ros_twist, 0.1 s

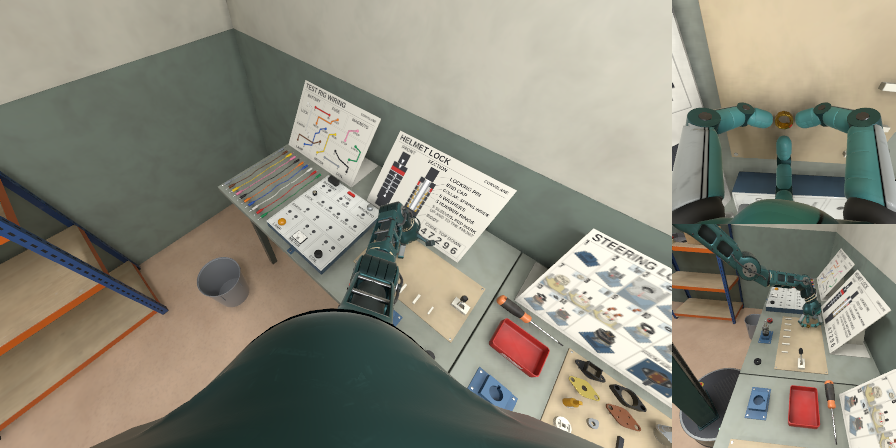R 558 -240 15, 0 0 -100, -35 94 0, 30, tips 0 -23 136, 20 12 136, -20 12 136. Base. Camera 102 -2 833, 57 -1 -82, -2 -100 0

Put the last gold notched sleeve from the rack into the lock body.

twist: {linear: {x: 0.001, y: 0.002, z: -0.040}, angular: {x: 0.00, y: 0.00, z: 0.00}}
gripper: {position: 0.030}
thumb: {thumb_x: 0.000, thumb_y: 0.000, thumb_z: 0.000}
index: {index_x: 0.000, index_y: 0.000, index_z: 0.000}
middle: {middle_x: 0.000, middle_y: 0.000, middle_z: 0.000}
cmd_vel: {linear: {x: 0.000, y: 0.000}, angular: {z: 0.00}}
